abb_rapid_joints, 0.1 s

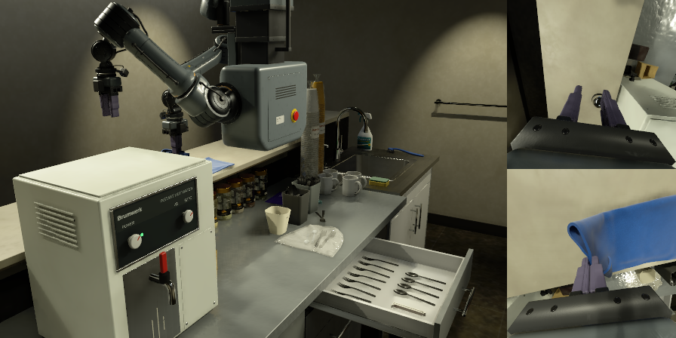R joints 119 5 -111 107 -64 23 17, 393 27 1248, 0 0 -100, -8 -100 0, 5. L joints 153 39 -135 106 -80 44 -131, 443 289 1432, 0 0 -100, -100 6 0, 36. Torso joints 632. Base. Camera -846 1318 1667, 54 -80 -27, -83 -56 -2
T_ROB_R: MoveAbsJ [119.2,4.7,-110.8,106.8,-64.1,23.0,16.7], vmax, fine, tool0;
T_ROB_R: g_MoveTo 4.8;
T_ROB_L: MoveAbsJ [153.1,39.0,-135.2,106.5,-80.0,43.5,-131.3], vmax, fine, tool0;
T_ROB_L: g_MoveTo 36.1;
Set_torso [631.6];
Set_base [0.0,0.0,0.0];

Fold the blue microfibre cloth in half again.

T_ROB_R: MoveAbsJ [115.6,-0.7,-111.8,101.6,-62.9,20.7,17.1], vmax, fine, tool0;
T_ROB_R: g_MoveTo 2.2;
T_ROB_L: MoveAbsJ [153.1,39.0,-135.2,106.5,-80.0,43.5,-131.2], vmax, fine, tool0;
Set_base [-0.1,0.0,0.0];
